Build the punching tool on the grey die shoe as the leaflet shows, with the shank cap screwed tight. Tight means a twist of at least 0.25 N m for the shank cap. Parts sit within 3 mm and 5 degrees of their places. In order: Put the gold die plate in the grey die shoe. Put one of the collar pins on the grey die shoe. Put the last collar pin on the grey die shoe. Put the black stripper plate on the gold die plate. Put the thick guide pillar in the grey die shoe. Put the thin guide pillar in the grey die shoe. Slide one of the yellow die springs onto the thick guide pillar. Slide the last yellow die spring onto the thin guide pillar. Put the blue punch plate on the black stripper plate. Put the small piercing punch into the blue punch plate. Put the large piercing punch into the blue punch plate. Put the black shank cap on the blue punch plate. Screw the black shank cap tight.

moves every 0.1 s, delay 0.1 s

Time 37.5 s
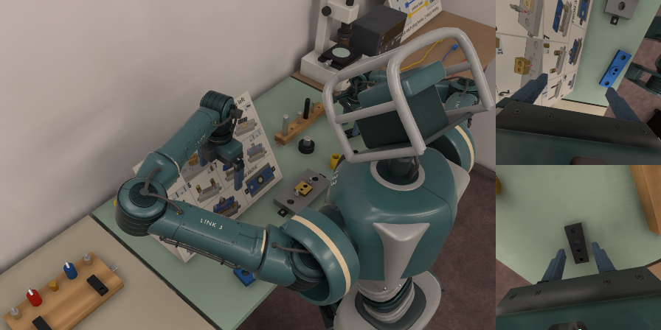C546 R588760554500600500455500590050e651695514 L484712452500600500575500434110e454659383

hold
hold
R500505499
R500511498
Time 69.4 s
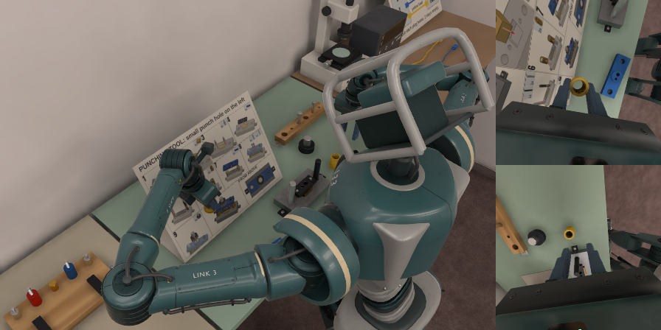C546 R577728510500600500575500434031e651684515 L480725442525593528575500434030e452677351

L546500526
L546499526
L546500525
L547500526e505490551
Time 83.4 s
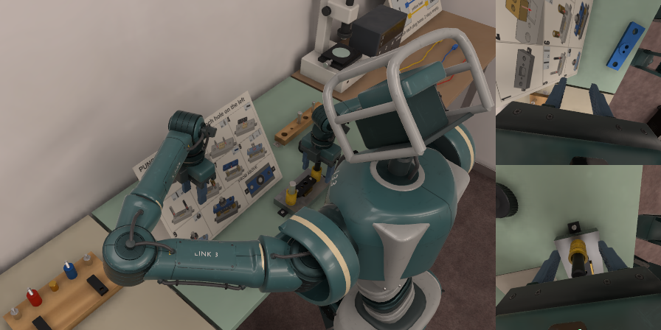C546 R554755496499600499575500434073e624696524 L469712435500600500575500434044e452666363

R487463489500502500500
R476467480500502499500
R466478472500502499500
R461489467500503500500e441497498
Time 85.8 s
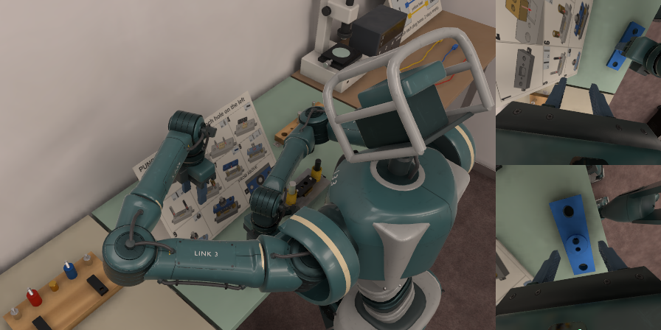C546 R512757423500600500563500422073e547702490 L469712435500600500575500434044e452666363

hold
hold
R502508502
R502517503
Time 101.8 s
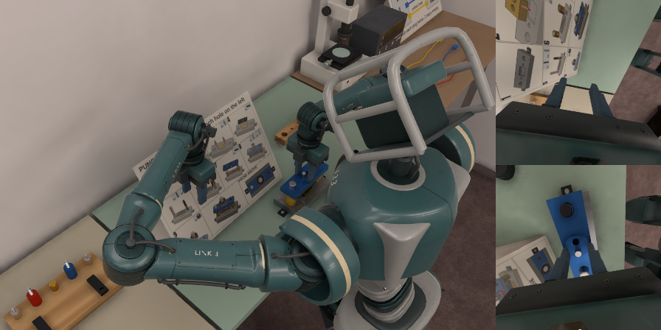C546 R543743483500600500575500433034e604691526 L469712435500600500575500434044e452665362

R500496501
R500486503
R500480514
R501481532
R502486545
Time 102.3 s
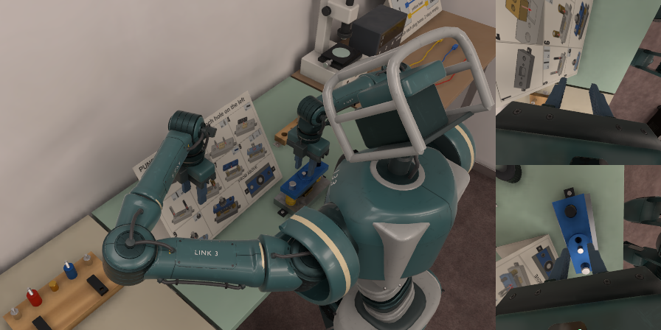C546 R543738486500600500575500433034e606689526 L469712435500600500575500434044e452665362

R502492550
R502497551
R502499551
R502500551e510496499
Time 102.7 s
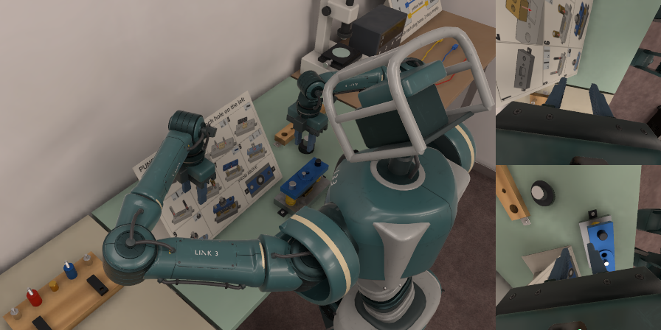C546 R543734507500600500575500433034e616686526 L469712435500600500575500434044e452665362

R502501551e507495500 Le499504500
R502501551
R502501551
R502501552
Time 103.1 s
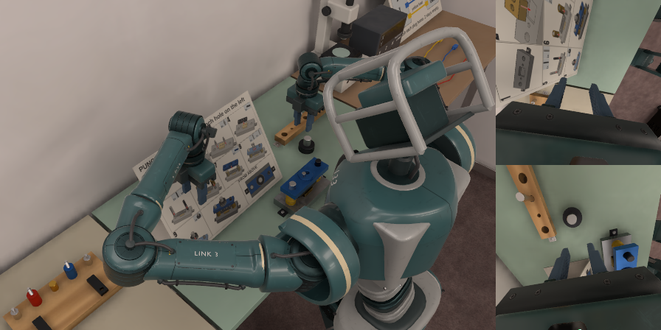C546 R544734529500600499575499433034e619685526 L469713435500600500575500434044e452667362

R502505551
R501510548
R501517545
R501524535
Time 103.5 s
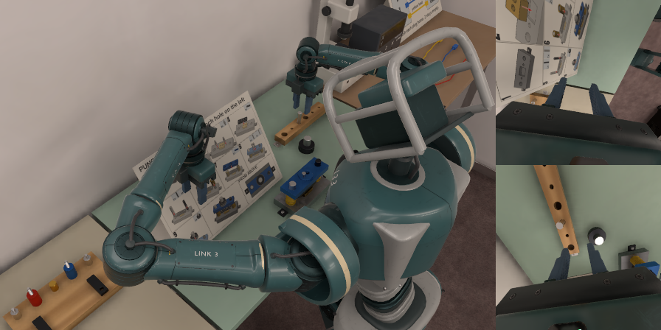C546 R545736552500600499575499433034e615686526 L469712435500600500575500434044e452666363

R501529521
R500527508
R499520501
R499512499
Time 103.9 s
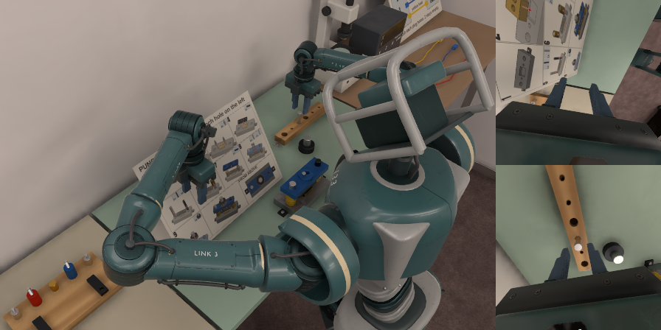C546 R545747562500600499575499433034e611690526 L469712435500600500575500434044e452666363

R500506500
R500503500
hold
hold
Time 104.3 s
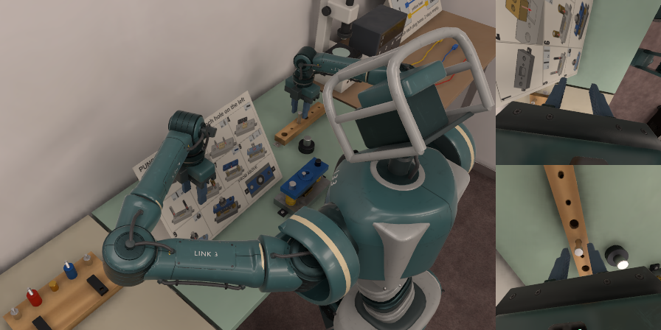C546 R545751562500600499575500433034e611691526 L469712435500600500575500434044e452666363

hold
R500500500501500500466
hold
hold
hold
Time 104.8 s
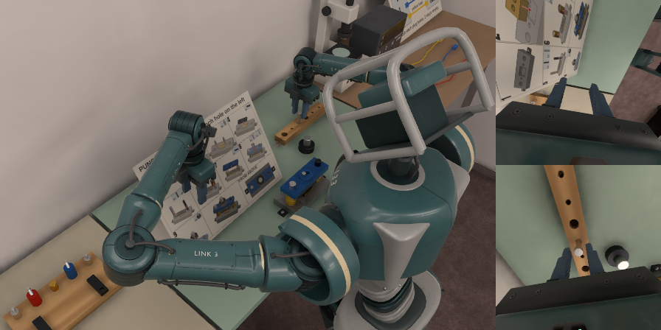C546 R545751562500600500575500433024e611691526 L469712435500600500575500434044e452666363

hold
hold
R500496499
R500488499
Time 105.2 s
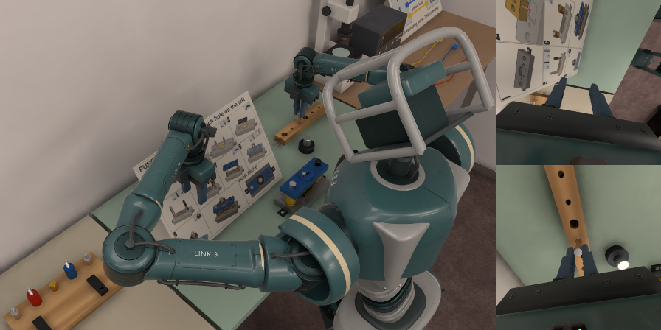C546 R545751562500600500575500433015e611691526 L469712435500600500575500434044e452666363

R500481500
R500476500499500500500
R500469497
R500459492
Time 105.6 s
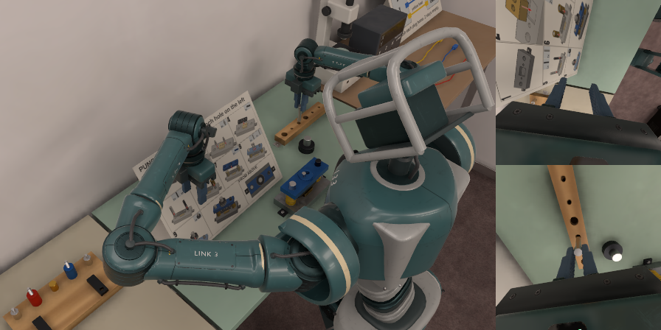C546 R545742562500600500575500433015e611688526 L469712435500600500575500434044e452666363

R499456482
R499460471
R499468461
R500478454
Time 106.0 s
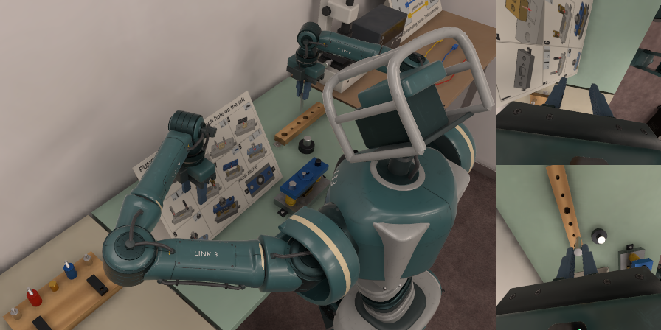C546 R545724552500600501575500433015e614682527 L469712435500600500575500434044e452666363

R500488450
R500495447e508496499
R499498446
R499500446
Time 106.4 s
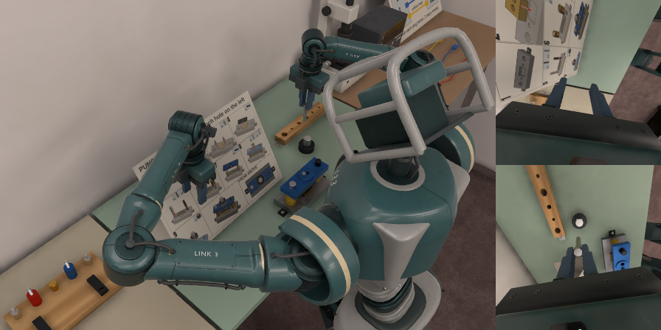C546 R545719530500600501575500434015e619680526 L469712435500600500575500434044e452666363

R499500447
R499501447
R499502446
R499504447
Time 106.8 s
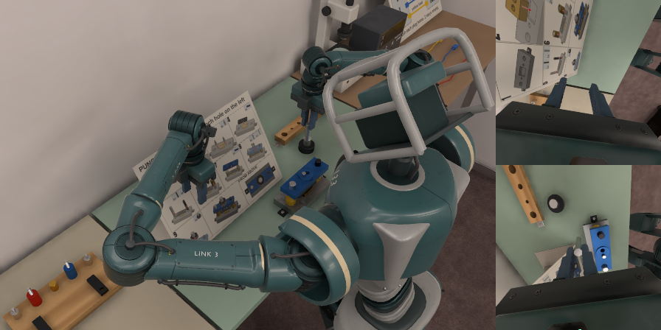C546 R545719507500600501575501433015e617679526 L469712435500600500575500434044e452666363

R499507452
R499511461
R500514474e488503500
R500514489e496503500
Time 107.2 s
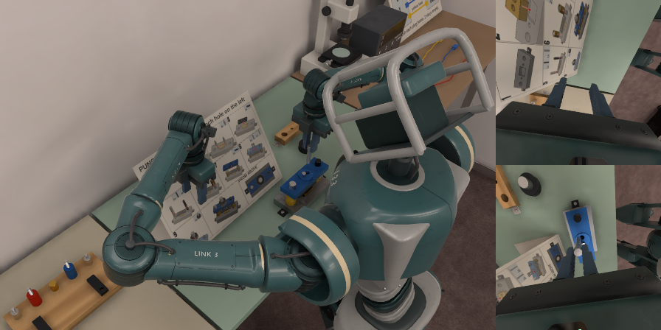C546 R545723488500600501575500434015e609680527 L469712435500600500575500434044e452666363

R500511497
R500506500
R500503500
hold
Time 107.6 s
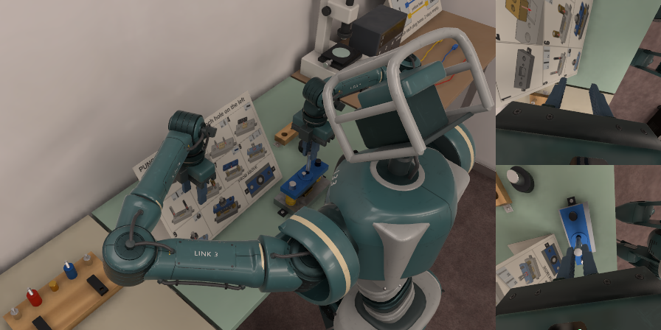C546 R545727486500600500575500433015e608681527 L469712435500600500575500434044e452666363

hold
hold
R500502500
R500504499
R500505499
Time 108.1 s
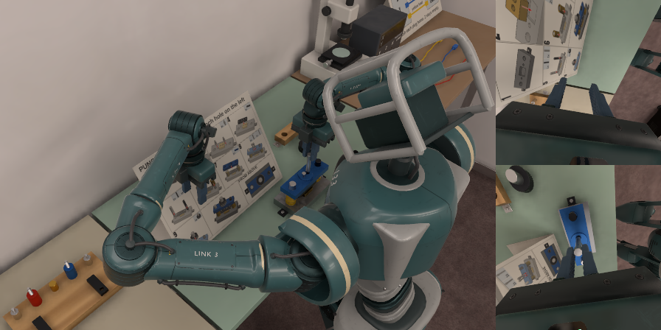C546 R545728486500600500575500433015e608682527 L469712435500600500575500434044e452666363

R499504500
R500504500
R500504500
R500508500
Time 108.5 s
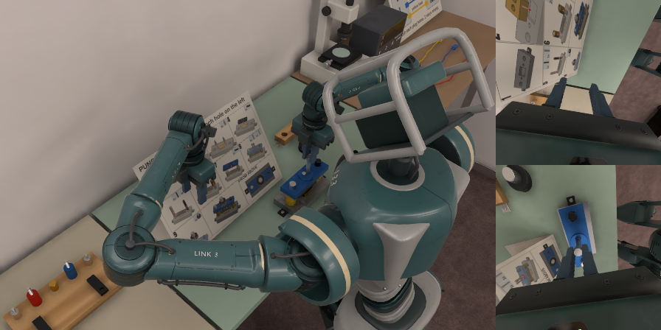C546 R545730486500600500575500433015e608683527 L469712435500600500575500434044e452666363

R500513500
R501516500
R501516500
R500516500
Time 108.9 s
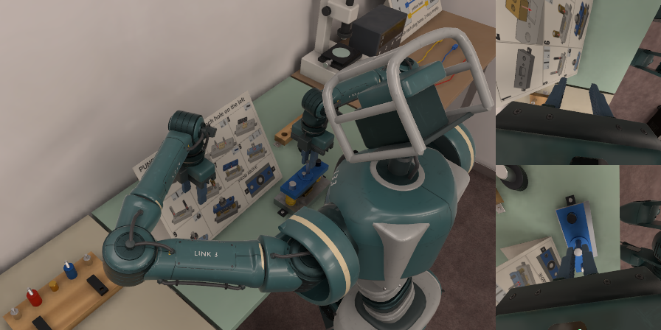C546 R545736486500600500575500433015e608686527 L469712435500600500575500434044e452666363

R500515500
R500511500
R500507500
R500506500
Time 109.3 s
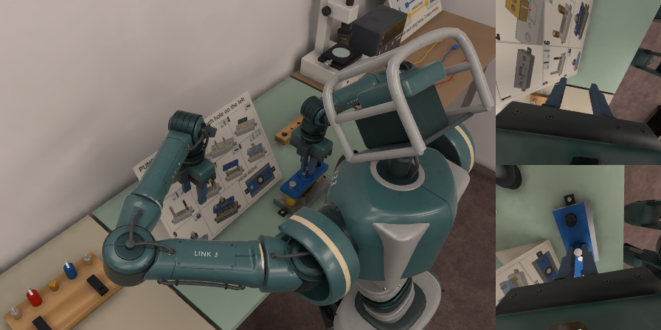C546 R545741486500600500575500433015e609689526 L469712435500600500575500434044e452666363

R500506500
R501504500
hold
hold
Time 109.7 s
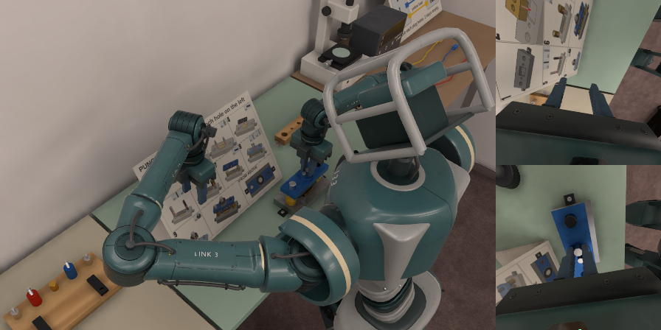C546 R545743486500600501575501433015e609690526 L469712435500600500575500434044e452666363

R501503500499500500540
R501503500499500500540
R500501500500500500540
R499501500500500500540
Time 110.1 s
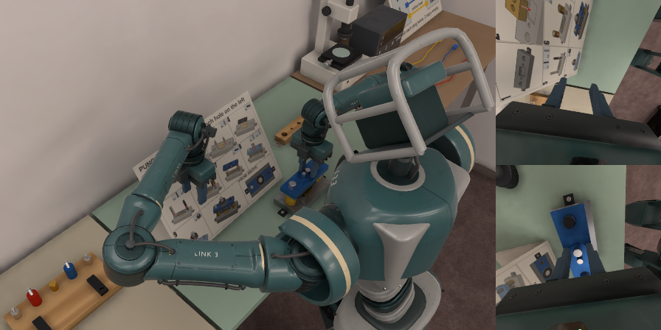C546 R545743486500600500575500434034e609690526 L470712435500600500575500434044e452666363

R499501500500500500534
hold
R500500500
hold
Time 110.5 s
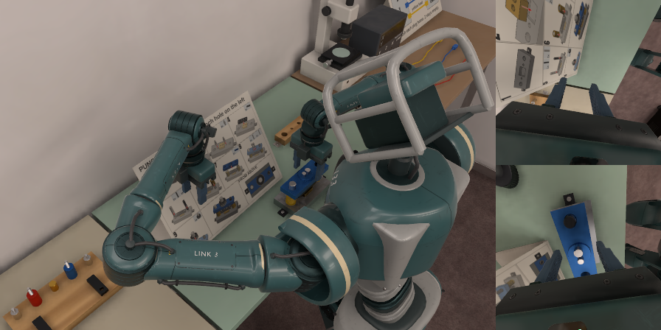C546 R545743486500600500575500434070e609690526 L469712435500600500575500434044e452666363

hold
hold
R500494502500498500500
R500483504500494500500
R502478515500486500500
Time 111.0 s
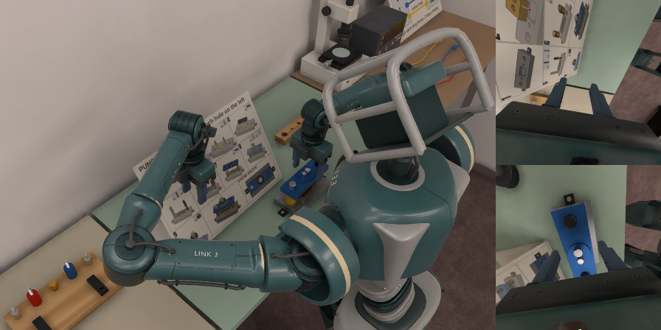C546 R545742486500600500576500435072e609689526 L469712435500600500575500434044e452666363

R504481534500475500500
R505487548500468500500
R505494553500466500500
R505499554500465500500
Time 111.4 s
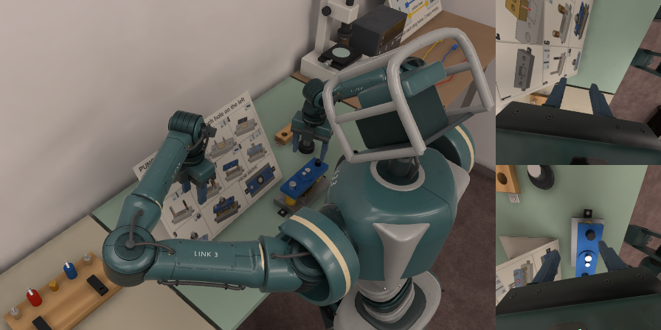C546 R547734499500600500593500463072e617686526 L469712435500600500575500434044e452666363

R506502555501465500500e517496498
R506508553501465500500
R505516550501464500500
R505524541500467500500
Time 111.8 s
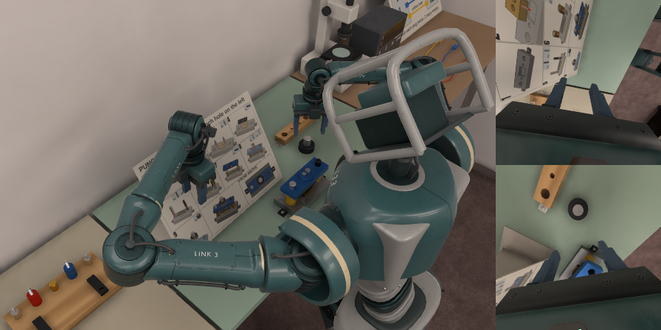C546 R549735523500600500599500514072e624685525 L469712435500600500575500434044e452667363

R503529526500472500500
R501528513501480500500
R500521504501490500500
R500513500
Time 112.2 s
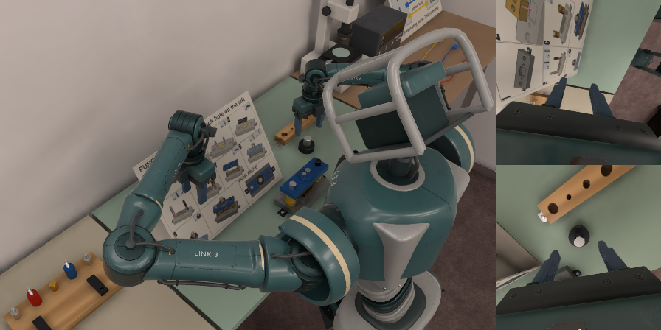C546 R550746535500600499585500553072e624689525 L469712435500600500575500434044e452666363

R500507500
R500503500
R500501499
hold
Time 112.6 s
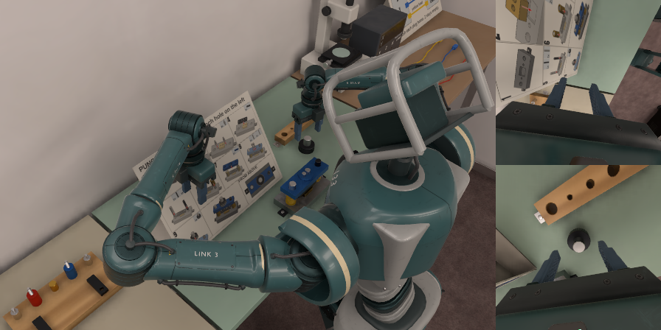C546 R550750536500600500583500555072e624690525 L469712435500600500575500434044e452666363

R500500500
hold
hold
R501509501
R501518502
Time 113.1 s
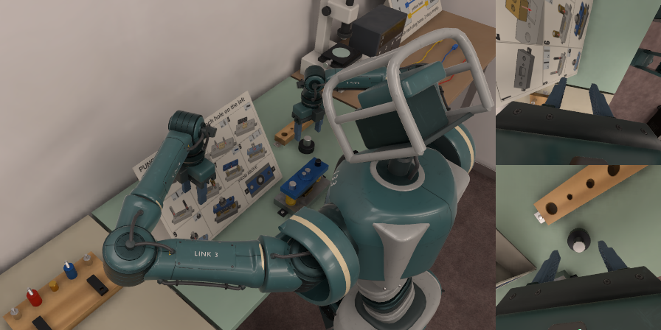C546 R550751536500600500584500555072e624690525 L469712435500600500575500434044e452666363

R501522501
R501522500
R500519500
R500514500
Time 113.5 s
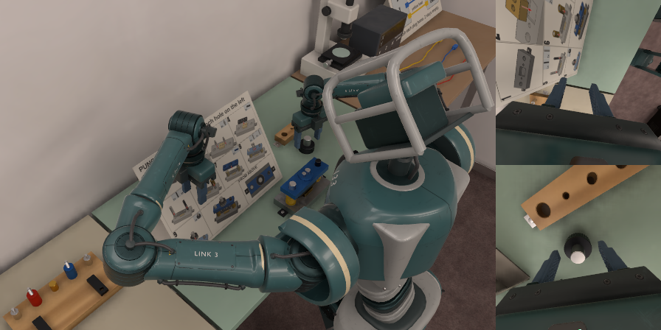C546 R550760536500600499584500555072e624693525 L469712435500600500575500434044e452666363

R500508500
R500504499
R500502500
hold
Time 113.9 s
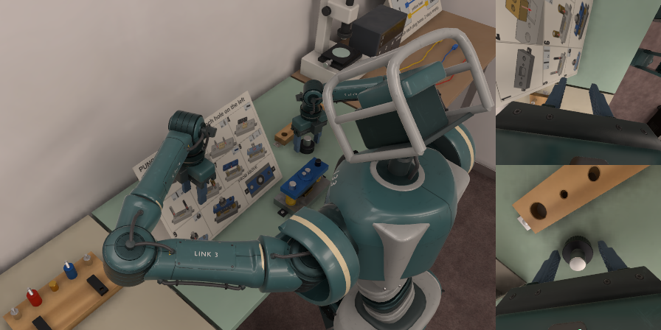C546 R550763536500600500584500555072e623695525 L469712435500600500575500434044e452666363

hold
hold
R499500499500500500460
R499500499500500500460
R499500500500500500460
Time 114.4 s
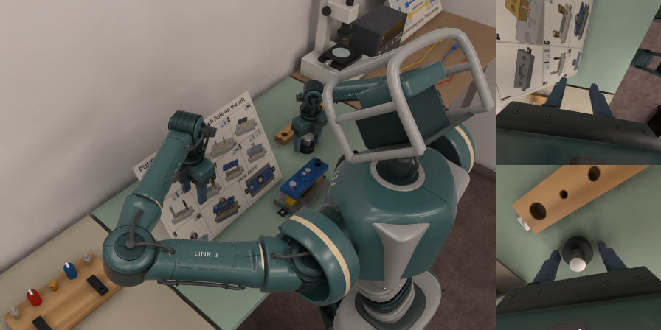C546 R550764536500600500584500555066e623695525 L469712435500600500575500434044e452666363

R500500500500500500460
R500500500500500500490
R500500500500500500490
R500494500500498500490
R500484500500495500500
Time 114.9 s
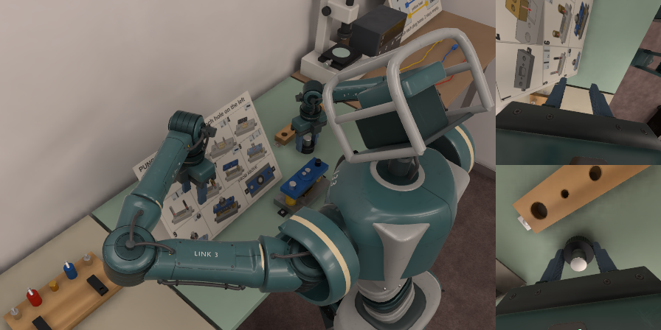C546 R550764536500600500584500555053e623695525 L469712435500600500575500434044e452667363

R499470499500491501500
R499459496500485500500
R498452491500480500500e501479502
R498452486500479500500e502481501
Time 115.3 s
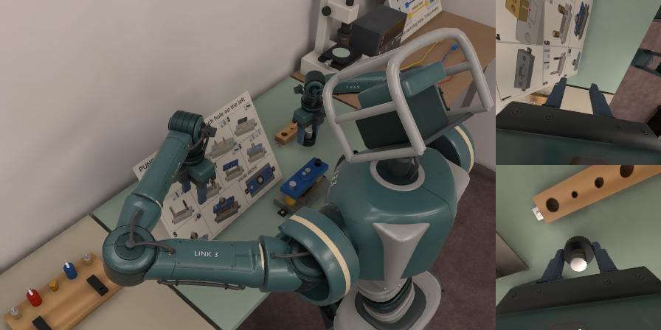C546 R550752535500600500575500567053e624691525 L469712435500600500575500434044e452667363

R497455478500478500500e498485501
R495462469500478500500e496486502
R494472461500479500500
R494480456499479500500
